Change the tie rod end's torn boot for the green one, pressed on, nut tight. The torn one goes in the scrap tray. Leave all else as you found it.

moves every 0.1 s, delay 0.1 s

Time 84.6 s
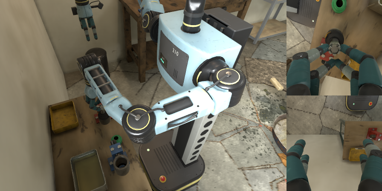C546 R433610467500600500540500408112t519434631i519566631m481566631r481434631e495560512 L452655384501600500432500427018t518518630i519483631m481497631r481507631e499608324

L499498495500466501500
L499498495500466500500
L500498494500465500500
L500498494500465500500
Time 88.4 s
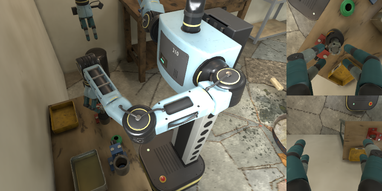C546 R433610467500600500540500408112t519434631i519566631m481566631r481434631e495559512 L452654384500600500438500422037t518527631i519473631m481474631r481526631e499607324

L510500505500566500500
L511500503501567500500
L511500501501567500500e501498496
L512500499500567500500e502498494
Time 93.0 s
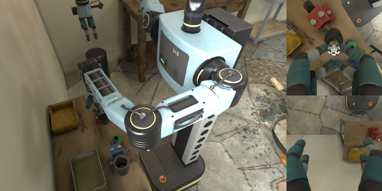C546 R433610466500600500540500408112t519434631i519566631m481566631r481434631e495560512 L454654376501600499596499472018t519516630i519482631m481495627r481507627e501599317

L505499499500480500500t500490497i500515494m500502499r500498499
L506499499501472500500t500491498i500514495m500501500r500499500
L507499500501465500500
L508499500500460500500t500492497i500513495m500500499r500499500
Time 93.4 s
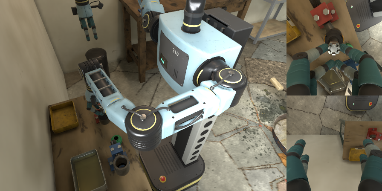C546 R433610467500600500540500408112t519434631i519566631m481566631r481434631e495560512 L455654376500600500600500501019t519517631i519482631m481494628r481508628e502599315

L508499501500457500500t500493497i500511496m500498500r500502500
L508499502500456500500t500495498i500508497m500496501r500504501
L508499503500456500500t500496499i500507498m500495502r500505502
L508499503500456500500t500493498i500511496m500500501r500500501
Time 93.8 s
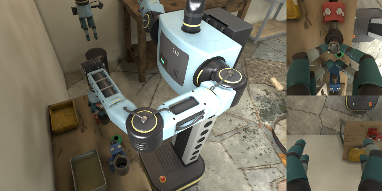C546 R433610467500600500540500408112t519434631i519566631m481566631r481434631e495560512 L457654377500600500591500542019t519517631i519481631m481492628r481510628e502600315

L507499504500456500500t500490497i500516494m500505498r500494498
L507499505500455500500m500507497r500493497
L506499505500455500500t500491497i500515495m500504498r500496498
L505499505500456500500t500493498i500512496m500499500r500501500e499505503
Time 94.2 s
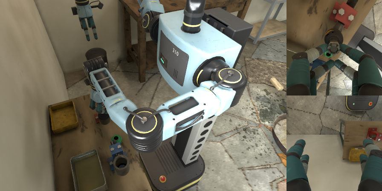C546 R433610467500600500540500408112t519434631i519566631m481566631r481434631e495560512 L459654378501600500554500584019t519516631i519481631m481494627r481507627e502601315

L504499506500456500500t500494498i500511497m500498501r500503501e498506505
L504499506500456500500t500495498i500509497m500497501r500503501e498506505
L503499507500456501500m500497501r500503501
L502499507499456501500
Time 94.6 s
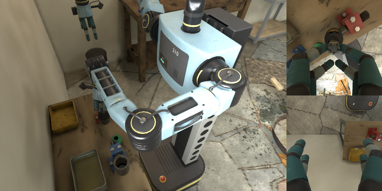C546 R433610467500600500540500408112t519434631i519566631m481566631r481434631e495560512 L459654380501600500514500599019t519517631i519481631m481492628r481510628e502602316

L501499507499456500500t500493498i500512496m500501500r500499500
L500499507500455500500t500491497i500515494m500505498r500495498
L499499507500455500500t500489496i500517493m500507497r500493497
L499499506500455500500t500490497i500516494m500505498r500495498
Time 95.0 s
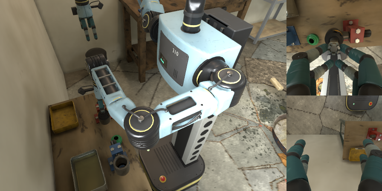C546 R433610467500600500540500408112t519434631i519566631m481566631r481434631e495560512 L459654383501600500459501591019t519517631i519482631m481494627r481508627e501603319

L498499506500456501500i500515495m500502499r500498499
L497499505500456501500t500491497i500514495m500501500r500499500
L497499504500456501500t500492497i499513496m500500501r500501500
L496499503500456500500i499512496m500499500
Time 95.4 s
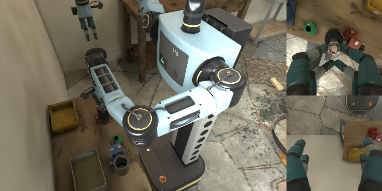C546 R433610466500600500540500408112t519434631i519566631m481566631r481434631e495560512 L458654384500600500424500565019t519517631i519482631m481494627r481508628e500604320

L496499502500456500500t500493498i499511497m500499501r500502501
L495499502500455500500i499510497
L495499501500455500500i499511496m500499500
L495499500500455500500
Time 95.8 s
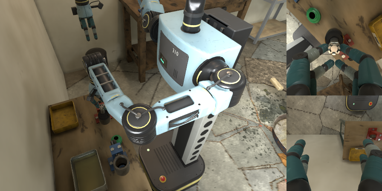C546 R433610467500600500540500408112t519434631i519566631m481566631r481434631e495560512 L456654385500600500402500521019t519517631i519482631m481493628r481510628e499604322

L495499499500456500500t500493498i499509497m500499500
L495499499500456500500i499509497m500498500r500501500
L495499498500456501500i499508497
L495499497500455501500i499508497e500505503
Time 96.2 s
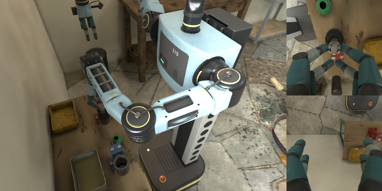C546 R433610466500600500540500408112t519434631i519566631m481566631r481434631e495560512 L453654385500600500406500466019t518518631i519482631m481491628r481510628e499605324

L495499496500455500500i499510497m500501500r500499500e500505503
L496499495500456500500t500491497i499512496m500503499r500497499e500506503
L496498494500456500500t500490497i499513496m500504499
L498498494500456500500t500491497i499513496
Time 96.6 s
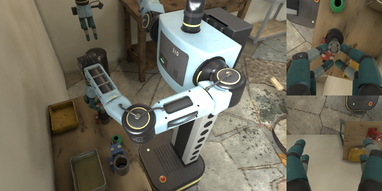C546 R433610466500600500540500408112t519434631i519566631m481566631r481434631e495559512 L451654384500600500434500425019t518517631i519482631m481493627r481509628e499607324

L498498493500455500500i499511496m500501500
L499498493500455500500t500493498i499510497m500498501r500502501
L500498493500456500500t500494498i499508497m500496501r500503501
L501498493500458500500t500495498i499507497m500496501r500504501
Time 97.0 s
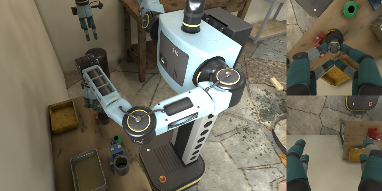C546 R433610466500600500540500408112t519434631i519566631m481566631r481434631e495559512 L450654382500600500472500404019t518517631i519482632m481493628r481509628e499608324

L502499494500463500500i499506498m500496502r500504501
L502498495500469500500i499507497r500502500
L502498496500476500500t501492497i499511496m500503499r500497499
L502498497500483500500t501489496i499515494m500508496r500493497
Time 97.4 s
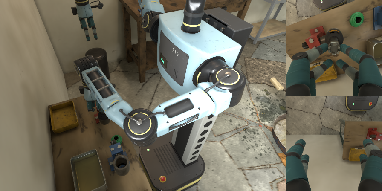C546 R433610466500600500540500408112t519434631i519566631m481566631r481434631e495559512 L450654380500600500512500401020t518518631i519481631m481489629r481513629e500609323

Li498516494m500509496r500492497
Lt500489496i498516494m500506497
Li498515494m500502499r500497499
Lt500490497i498514495m500501500r500498500
